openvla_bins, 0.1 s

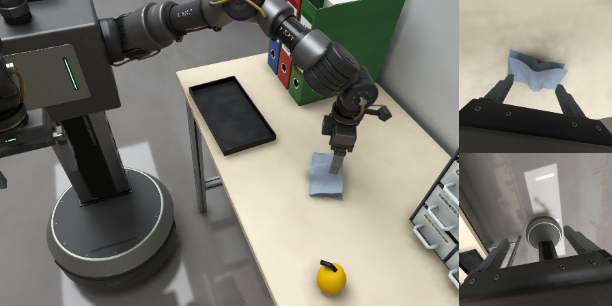R -344 34 663, 0 66 75, -94 25 -22, 110. L 258 4 914, 0 66 75, -18 74 -65, 85. Camera 769, 0 -66 -75

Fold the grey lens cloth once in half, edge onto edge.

128 128 128 128 128 128 255 131 137 137 128 128 128 197
